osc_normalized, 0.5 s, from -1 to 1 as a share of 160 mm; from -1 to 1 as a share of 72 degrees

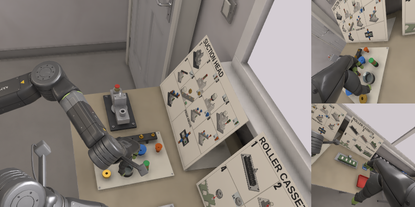R 526 -152 292, 0 0 -100, 100 0 0, 96, tips 15 -12 123, 21 106 124, 4 106 125, -13 107 122, -28 104 102. L 617 141 62, 0 0 -100, -53 -85 0, 37, tips 15 -11 124, 15 -82 125, 7 -43 74, -10 -40 66, -21 -39 60. Base. Camera 567 -392 954, 13 66 -74, 99 -7 11

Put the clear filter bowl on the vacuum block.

[0.001, 0.002, 0.000, 0.000, 0.000, 0.000, -1.00, 0.000, 0.000, 0.000, 0.000, 0.000, 0.000, 0.000, 0.000, 0.000, 0.000, 0.000, 0.000, 0.000, 0.000, 0.000, -0.002, 0.010, -0.018, 0.000, 0.000, 0.000, 0.23, 0.000, 0.000, 0.000, 0.000, 0.000, 0.000, 0.000, 0.000, 0.000, 0.000, 0.000, 0.000, 0.000, 0.000, 0.000, 0.000, 0.000, 0.000]
